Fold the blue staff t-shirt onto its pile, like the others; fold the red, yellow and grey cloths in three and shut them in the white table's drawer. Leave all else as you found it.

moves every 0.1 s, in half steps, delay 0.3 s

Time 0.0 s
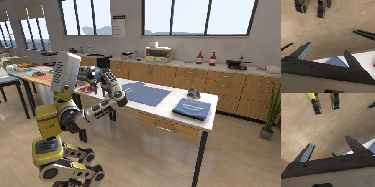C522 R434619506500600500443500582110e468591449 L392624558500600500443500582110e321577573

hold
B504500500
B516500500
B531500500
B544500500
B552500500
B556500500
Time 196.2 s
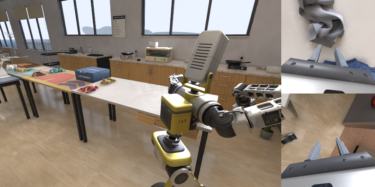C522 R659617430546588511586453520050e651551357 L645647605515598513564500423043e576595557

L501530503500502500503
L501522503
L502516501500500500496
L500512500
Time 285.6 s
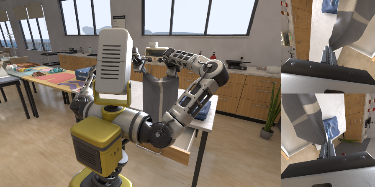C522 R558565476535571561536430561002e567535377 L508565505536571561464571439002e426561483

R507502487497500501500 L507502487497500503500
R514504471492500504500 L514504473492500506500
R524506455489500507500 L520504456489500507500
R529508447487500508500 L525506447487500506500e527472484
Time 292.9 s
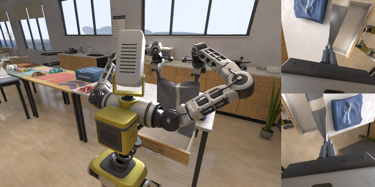C522 R584570456516595528548467582002e594546376 L531570487517594528452533419002e457540493

R467504444484502509500 L465504443484500509500
R464506441487500508500 L464504441487500508500
R466508441487500508500 L467508444487500508500
R473510450487500508500 L473510450487500508500
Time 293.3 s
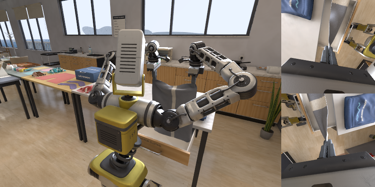C522 R576570444509598516549481585002e594545373 L522570475510598516451519415002e453537492

R485512471489500507500e509514499 L483514469489500507500
R493516489492500504500 L494516487492500504500
R501522503495500502500 L503520503
R507524511 L506524513
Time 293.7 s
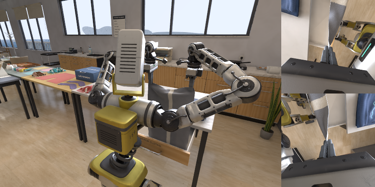C522 R568572431504600507550492586002e594548369 L515572462504600506450507414002e452537492

R509522516 L509522516
R510518520 L510518519
R513516524 L513516524
R516516527 L514516526
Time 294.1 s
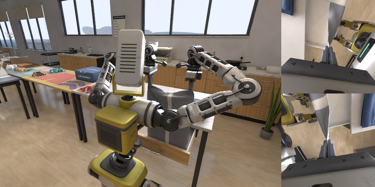C522 R568576431502600503551497586002e596550370 L515576462502600503450504414002e452539494

R516516527 L514518526
R514518526 L516518527e504508506
R514520526 L516518527e505508504
R515520524 L515520524
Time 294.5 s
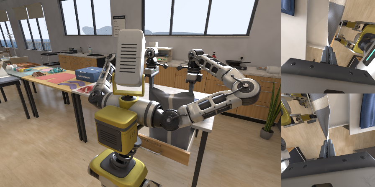C522 R571580436502600503551497586002e597551373 L518580467502600503450504414002e453542496

R515522524 L515524524
R515524524e500500511 L514524526
R516526527e500498511 L514526526
R514526526 L514526526
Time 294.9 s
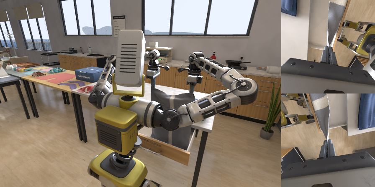C522 R574584442502600503551497586002e598552376 L521585473502600503450504414002e454544497

R514528526 L517528525
R514528526 L516530527
R516530527 L514530526
R516532527 L514530526
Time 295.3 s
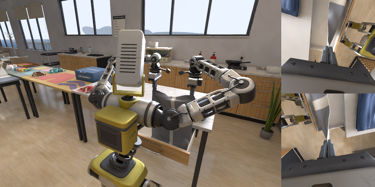C522 R578590447502600503551497586002e599552379 L524590478502600503450504414002e456548499

R516532527 L516532527
R514532526 L516534527
R516534527 L516534527
R516536527 L514536526
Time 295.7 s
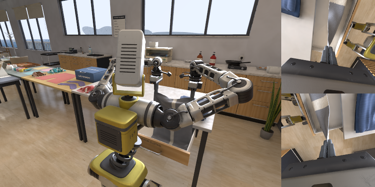C522 R581597453502600502551497586002e600553383 L528597484502600503450504414002e458552501

R515534524 L514534526
R512530521 L514530522
R509524516 L509524516
R508518513e499500508 L506518513
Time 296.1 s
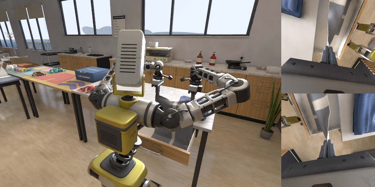C522 R585605459502600503551497586002e601555388 L531605490502600503450504414002e460556503

R504508508e499496504
Re500498500
L500500500
hold
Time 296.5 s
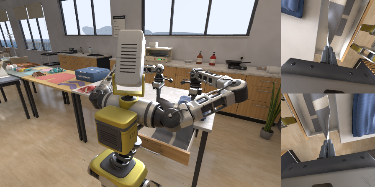C522 R587610463502600503551497586002e601557391 L534610494502600503450504414002e461560504

hold
hold
hold
hold
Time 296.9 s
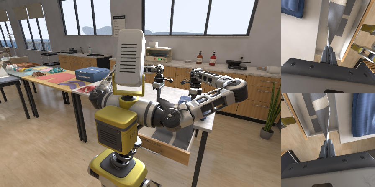C522 R587611463502600503551497586002e601556391 L534611495502600503450504414002e462560504

hold
hold
hold
hold
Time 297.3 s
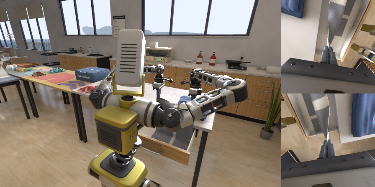C522 R587611463502600503551497586002e601556391 L534611495502600503450504414002e462560504

hold
R499500497 L499498497
R493490489 L494488487
R487476476 L487476476
R480464466 L480466466
R477458458 L474458459499500502500
R475456457 L472456458e483468488
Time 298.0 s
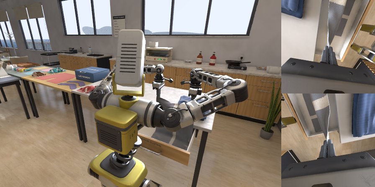C522 R586610462502600503551497586002e601556390 L533610493502600503450504414002e461559504

R473456457 L475456457
R474456459 L474456459
R475458462e490486473 L473456461
R475460462 L475458464
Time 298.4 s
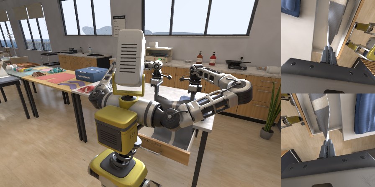C522 R581601454502600503551496586002e601555383 L528601485502600503450504414002e458553502

R475460464 L475460464
R477460464 L477460464
R476460466 L474460465
R473456467 L471458467
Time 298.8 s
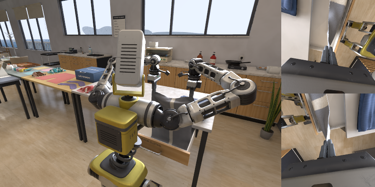C522 R576591445502600503551496586002e599553377 L522591476502600503450504414002e455548500

R471456469 L468456470
R469460472 L469460474
R470466477e486480491 L469468481
R473482486e487482493 L471482486
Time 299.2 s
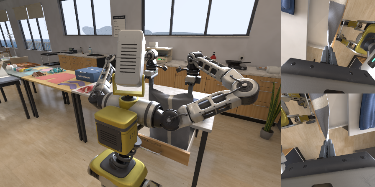C522 R570582437502600503551496586002e597551374 L516582469502600503450504414002e452543497

R477498492 L475498491
R484510497 L482508496
R487514500 L488514498
R493518502 L495518502e490504505
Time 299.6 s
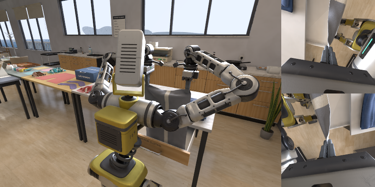C522 R563575432502600503551496586002e595547372 L509575464502600503450504414002e447540495

R500520506 L502520507e494504504
R506520508 L506520508
R509520512 L506520513
R511520517 L510520519
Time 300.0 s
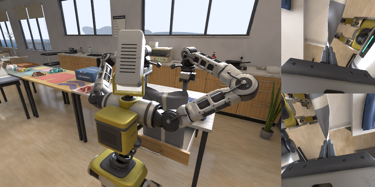C522 R560578432502600503551497586002e594547372 L507578464502600503450504414002e445540496

R512520521 L514520522
R513520524 L514520522
R515520524 L513520524
R514522526 L514522526
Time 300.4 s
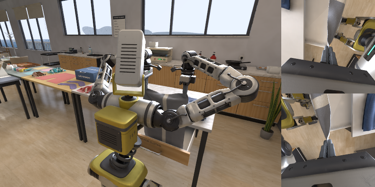C522 R562582435502600503551497586002e596548373 L508582466502600503450503414002e445543498

R514522526 L515524524
R515524524 L515524524
R513526524e503502510 L513524524
R515526524e500500511 L515524524
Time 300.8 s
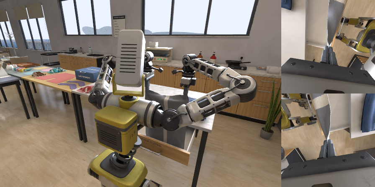C522 R565587440502600503551497586002e597549377 L511587472501600503450503414002e446546500

R514524526 L514526526
R514526526 L514528526
R516528527 L516528527
R516528527 L516528527
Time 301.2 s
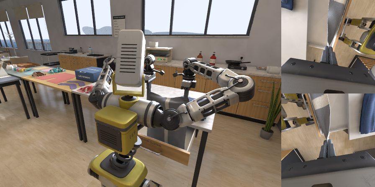C522 R568593446502600503551497586002e598550380 L515593477502600503450503414002e448549502

R516528527 L516528527
R516530527 L515530529
R515530529 L515530529
R517530529 L517530529
